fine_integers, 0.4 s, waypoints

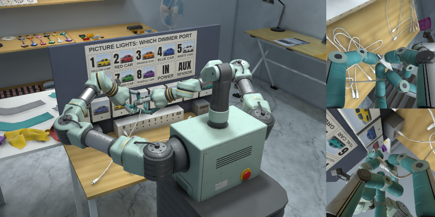R 537 30 232, 64 63 -43, -77 51 -40, 35, tips 0 28 103, 21 12 147, -21 12 147. L 551 39 217, 0 -71 -71, 0 -71 71, 13, tips 0 16 133, 11 -7 131, -11 -7 131. Base. Camera -667 623 924, 76 -45 -47, -51 -86 0
53721,3038,23222,-11721,16519,2009,3514,0,2831,10273,2089,1203,14689,-2106,1211,14651,55053,3939,21743,23585,-49,-42,1263,0,1622,13258,1092,-741,13096,-1135,-737,13142,0,0,0

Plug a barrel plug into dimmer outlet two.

53921,3174,23166,-11728,16495,1987,3517,0,2826,10303,2112,1225,14700,-2177,1188,14678,55017,3907,21722,23589,-43,-54,898,0,1362,13083,976,-553,12996,-1091,-549,13085,15,-9,-2
